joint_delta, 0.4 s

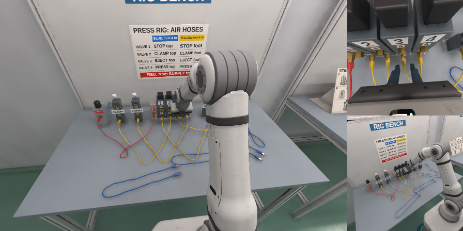R joints -4 25 107 -4 22 7, 658 37 881, 43 1 -90, 1 -100 0, 28. Torso joints 390. Base. Head -6 40. Camera 9 142 1431, 76 -8 -64, -10 -99 0

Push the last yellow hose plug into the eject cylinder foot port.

R590428546643545230498 B500500500 E500500
